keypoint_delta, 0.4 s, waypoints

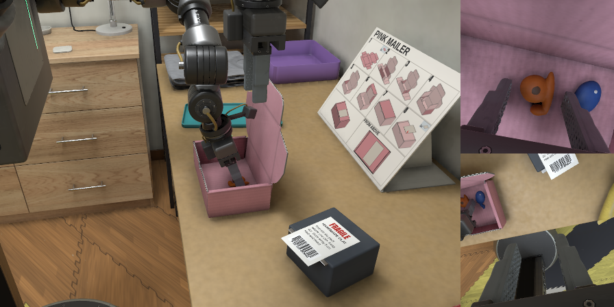R 37 244 587, 0 100 0, 22 0 -98, 38. L 14 560 818, 32 94 7, 21 0 -98, 55. Base. Camera 585, 0 52 85, 100 0 0

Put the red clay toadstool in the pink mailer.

R500500500 L479430507497501501496501500 B500500500
